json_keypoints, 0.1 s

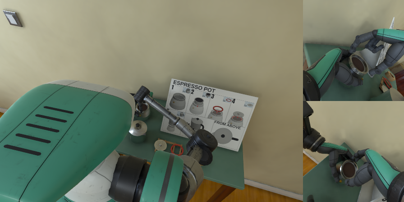R 533 14 90, 2 -2 -100, 98 19 2, 72, tips 15 3 125, 24 90 126, 6 90 125, -10 41 62, -22 40 57. L 533 11 45, -34 -90 -26, -94 35 -1, 78, tips 16 1 125, 21 -90 126, 4 -95 125, -13 -97 122, -28 -93 108. Base. Camera -124 -202 876, 66 16 -74, 29 -96 4
{"right": {"points": [530.4, 15.6, 209.8, 488.0, 5.0, 88.9, 578.6, 22.1, 90.8], "thumb": [14.8, 2.8, 124.6], "index": [24.0, 90.0, 125.6], "middle": [6.5, 90.0, 125.1], "ring": [-9.5, 41.1, 62.3], "little": [-21.7, 40.2, 56.5]}, "left": {"points": [573.9, 119.7, 76.1, 487.4, 28.5, 44.4, 579.4, -6.2, 45.3], "thumb": [15.6, 0.5, 124.6], "index": [21.1, -90.2, 125.9], "middle": [4.0, -95.2, 125.2], "ring": [-12.5, -97.1, 121.6], "little": [-27.8, -93.0, 107.9]}, "base": [0.0, 0.0, 0.000]}

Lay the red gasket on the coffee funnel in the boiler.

{"right": {"points": [530.5, 15.6, 209.8, 486.8, 4.8, 88.9, 579.8, 22.4, 90.8], "thumb": [14.8, 2.3, 124.6], "index": [23.9, 91.9, 125.5], "middle": [6.5, 91.5, 125.1], "ring": [-9.5, 40.3, 65.9], "little": [-21.4, 39.1, 59.3]}, "left": {"points": [574.0, 119.6, 75.6, 494.3, 25.8, 44.3, 572.4, -3.6, 44.9], "thumb": [14.0, -24.6, 123.8], "index": [21.0, -81.5, 126.3], "middle": [4.0, -88.0, 125.2], "ring": [-11.7, -92.6, 122.0], "little": [-28.1, -91.7, 108.1]}}
